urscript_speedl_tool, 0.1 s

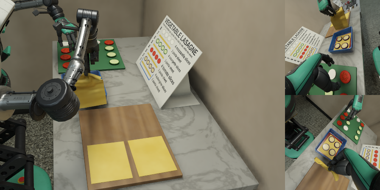R -179 576 956, 10 90 -41, -22 43 88, 0, tips 16 43 125, 25 49 125, 6 50 126, -10 43 56, -22 42 51. L -333 648 1307, 1 100 -1, -79 1 61, 61, tips 15 -8 124, 24 -85 125, 6 -85 125, -10 -40 66, -21 -40 59. Base. Camera 771, 4 57 82, 100 -6 0

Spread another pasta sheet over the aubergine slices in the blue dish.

speedl(in_tool([0.000, 0.000, 0.000, 0.00, 0.00, 0.00]), a=5) # right
rq_move(255) # right
set_thumb([0.000, 0.000, 0.000]) # right
set_index([0.000, 0.000, 0.000]) # right
set_middle([0.000, 0.000, 0.000]) # right
set_ring([0.000, 0.000, 0.000]) # right
set_little([0.000, 0.000, 0.000]) # right
speedl(in_tool([0.000, 0.000, 0.000, 0.00, 0.00, 0.00]), a=5) # left
rq_move(91) # left
set_thumb([0.000, 0.000, 0.000]) # left
set_index([0.000, 0.000, 0.000]) # left
set_middle([0.000, 0.000, 0.000]) # left
set_ring([0.000, 0.000, 0.000]) # left
set_little([0.000, 0.000, 0.000]) # left
set_base([0.000, 0.000, 0.00])
